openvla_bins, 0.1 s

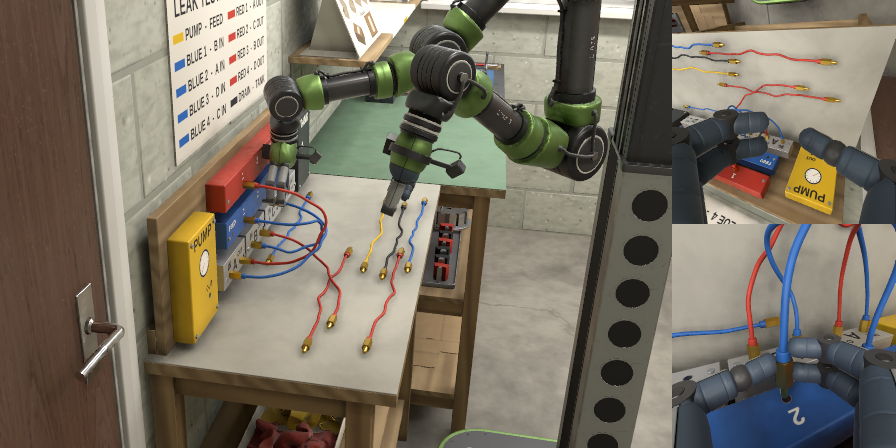R -126 -37 1671, -11 99 -2, -10 -3 -99, 7, tips 0 -13 127, 12 11 130, -12 11 130. L 94 -32 1264, -17 65 74, -36 66 -66, 24, tips 0 21 130, 12 -20 131, -12 -20 131. Base. Camera 1614, 2 -92 -40

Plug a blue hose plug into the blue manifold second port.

126 130 128 127 127 125 0 128 128 128 128 128 128 128 128 128 128 128 128 128 128 128 48 128 128 128 128 128 128 128 128 128 128 128 128
